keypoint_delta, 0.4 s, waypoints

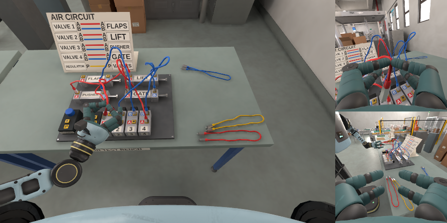R 460 295 248, -94 26 22, 23 0 97, 25, tips 19 -21 109, 19 21 109, -19 21 109, -19 -21 109. L -185 415 295, 34 -6 94, 93 15 -33, 0, tips 19 7 109, 19 -9 111, -19 -28 131, -19 29 131. Base. Head 0 57. Camera 1478, 0 84 54, 100 0 0

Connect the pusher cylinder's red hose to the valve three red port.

R499500501499500496501500504t500500500i500501500m500501500r500499500 L389413520600530413613531432t500496498i500508494m500500500r500500500 B500500500 E499500
